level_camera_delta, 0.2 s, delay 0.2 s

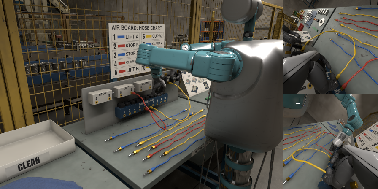R 230 320 1335, -2 100 2, -72 0 -70, 8, tips 18 31 106, 18 64 108, 6 43 74. L 89 393 1200, -37 93 -3, -68 -29 -67, 8, tips 18 -30 106, 18 -64 108, 6 -43 74. Base. Camera 541, 0 30 95, 100 0 0

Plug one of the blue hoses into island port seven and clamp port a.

R520484489499512500496t500502499i501497499m500500499 L488417459502487497495t500498500i500503499m500500499
